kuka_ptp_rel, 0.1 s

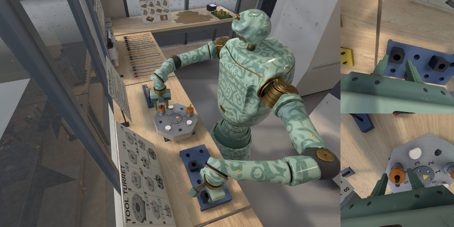R joints 83 17 -67 85 120 -133 -149, 538 -71 926, 0 1 -100, -99 17 0, 53. L joints 109 73 -107 96 120 -96 52, 478 447 902, 0 0 -100, -1 -100 0, 48. Torso joints 270. Base. Camera 674 628 1621, -18 -66 -73, -96 29 -3

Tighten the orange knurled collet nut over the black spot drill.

R: PTP_REL {A1 -0.10, A2 0.15, A3 0.00, A4 0.18, A5 0.03, A6 0.00, A7 -0.25}
R: GRIP(13.4)
